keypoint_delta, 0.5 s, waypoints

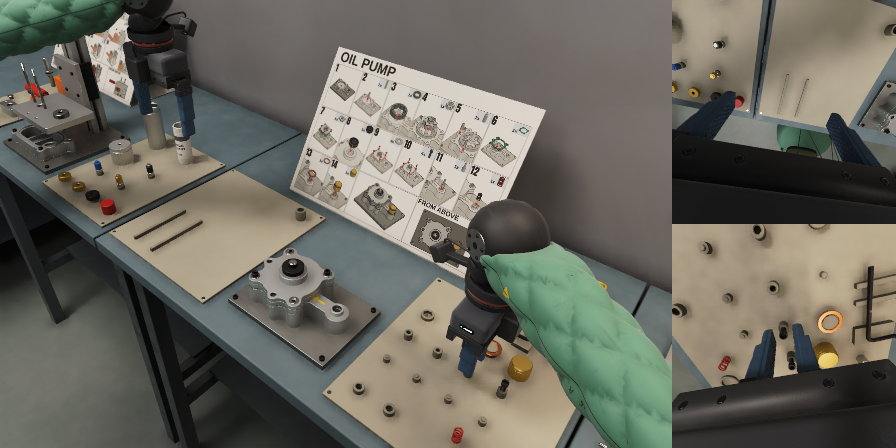R 201 566 445, 0 100 0, 64 0 77, 22. L -281 405 818, -1 100 0, 77 0 -64, 110. Base. Camera 1388, 2 61 79, 100 -3 0

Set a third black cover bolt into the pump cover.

R500500500503500504497500495 L500500500 B500500500
